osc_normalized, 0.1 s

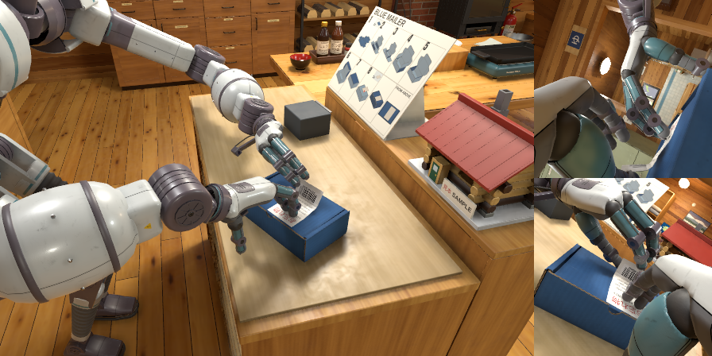R 663 -320 849, 25 19 -95, 75 58 32, 110, tips 21 -7 154, 30 124 155, 6 123 155. L 737 -220 899, 62 -62 -48, 19 71 -68, 40, tips 21 -28 154, 30 -88 155, 5 -88 154. Base. Camera 675 -920 1388, -1 82 -57, 100 0 -1

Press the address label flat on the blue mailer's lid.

[0.013, 0.004, 0.017, 0.000, 0.000, 0.000, -0.84, 0.000, 0.000, 0.000, 0.000, 0.000, 0.000, 0.000, 0.000, 0.000, 0.000, 0.000, 0.000, 0.000, 0.000, 0.000, 0.32, -0.001, 0.002, -0.006, 0.000, 0.000, 0.000, 0.000, 0.000, 0.000, 0.000, 0.000, 0.000]
